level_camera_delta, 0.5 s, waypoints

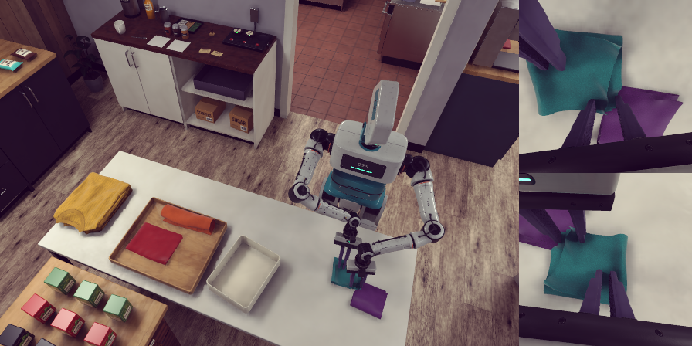R 406 1702 800, -16 84 -52, -96 0 29, 13. L 464 1703 702, 1 98 -18, 99 -3 -10, 38. Base. Camera 1721, 0 77 64, 100 1 0

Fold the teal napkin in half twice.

R500500500 L496504501500500500489 B500500500
